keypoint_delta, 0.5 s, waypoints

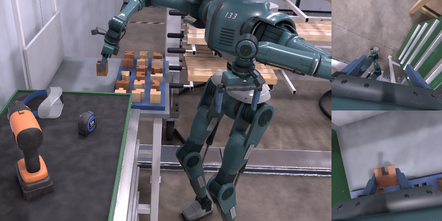R -262 709 1548, -35 94 0, 1 0 100, 48. L 254 592 1013, 0 100 0, -98 0 -20, 110. Base. Camera 825, 2 52 85, 100 -4 0

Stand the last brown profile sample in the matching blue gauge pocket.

R595501610501501504500501495 L500500500 B500500500
